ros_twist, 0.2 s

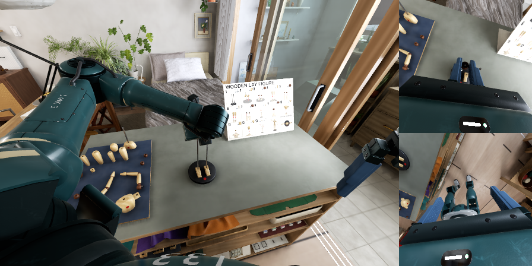R 326 -133 363, 0 0 -100, 0 -100 0, 110. L 466 272 224, 49 50 -71, 72 -70 1, 17. Base. Head 31 38. Camera 103 45 569, 67 41 -62, 52 -86 0

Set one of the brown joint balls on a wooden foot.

right_twist: {linear: {x: 0.000, y: 0.000, z: 0.000}, angular: {x: 0.00, y: 0.00, z: 0.00}}
right_gripper: {position: 0.110}
left_twist: {linear: {x: 0.000, y: 0.000, z: -0.026}, angular: {x: 0.00, y: 0.00, z: 0.00}}
left_gripper: {position: 0.013}
cmd_vel: {linear: {x: 0.000, y: 0.000}, angular: {z: 0.00}}
head: {pan: 0.00, tilt: 0.00}
